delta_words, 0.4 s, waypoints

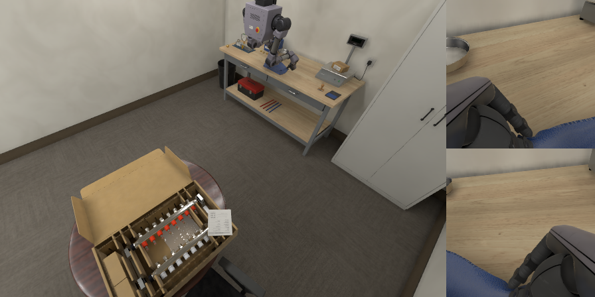R 773 1113 2238, -44 77 46, 87 25 42, 0, tips 13 37 125, 21 51 126, 5 44 67, -12 42 59, -27 39 54. L 664 1113 2511, 9 82 -56, -84 -23 -48, 0, tips 15 -39 125, 21 -54 127, 5 -44 66, -12 -42 59, -28 -39 53. Base. Camera 1338, 1 75 66, 100 -1 0

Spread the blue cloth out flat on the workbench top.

R right 18 up 55 near 15 tipaway 3 tipright 5t502512496i499489496m500501498r500501497l500501498 L left 2 up 54 near 24 tipnear 2 ccw 3 tipright 6t502484495i499517494m500500498r500499497l500499498 B500500500
